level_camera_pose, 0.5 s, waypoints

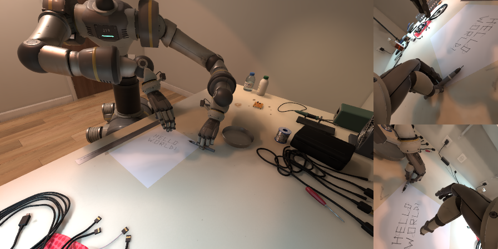R -55 351 527, 2 100 -2, 69 -3 -72, 80, tips 13 -7 104, 18 85 105, 3 85 105, -10 86 102, -24 85 87. L 96 449 523, 0 100 -1, 51 1 86, 6, tips 13 -27 105, 20 -46 106, 5 -46 106, -8 -34 52, -17 -33 47. Camera 1202, 4 56 83, 100 -7 0
R486588382502600498569497428080t500500500i500500500m500500500r500500500l500500500 L524612381500600499551501586006t500500500i500500500m500500500r500500500l500500500

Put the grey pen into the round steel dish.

Ri500499500l500499500 L524610381499600500551501586000t501488497i499505498m500505498r500499496l500499497
